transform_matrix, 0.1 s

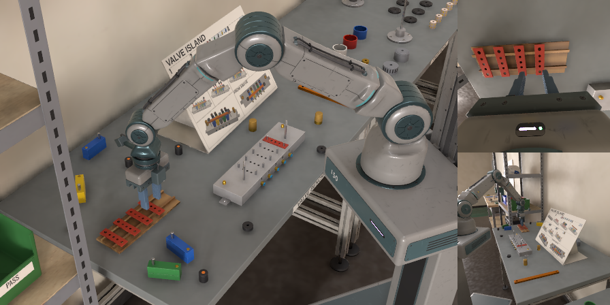R 606 -218 63, 0 0 -100, -83 -56 0, 36. Base. Camera 859 969 1148, -29 -73 -62, -93 36 0
matrix: 0.560 -0.828 -0.005 0.606 -0.828 -0.560 0.003 -0.218 -0.005 0.002 -1.000 0.063; gripper: 0.036
base: 0.000 0.000 0.000

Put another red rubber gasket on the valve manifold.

matrix: 0.560 -0.828 0.002 0.611 -0.828 -0.560 0.003 -0.217 -0.001 -0.004 -1.000 0.054
base: 0.000 0.000 -0.001
